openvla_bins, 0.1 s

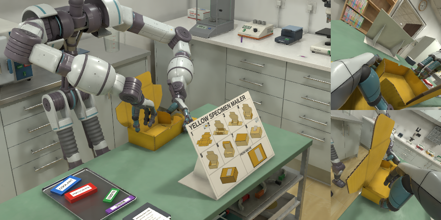R -102 67 2035, -5 88 47, 58 -36 73, 47, tips 21 25 153, 30 91 155, 6 92 155. L 20 62 2213, -58 66 -48, -77 -25 59, 119, tips 21 31 141, 30 -147 141, 5 -148 143. Base. Camera 1905, -2 -91 -42

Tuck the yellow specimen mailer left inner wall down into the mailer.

129 128 129 129 128 128 117 128 128 128 128 128 128 128 128 128 128 128 128 128 128 128 255 128 128 128 128 128 128 128 128 128 128 128 128
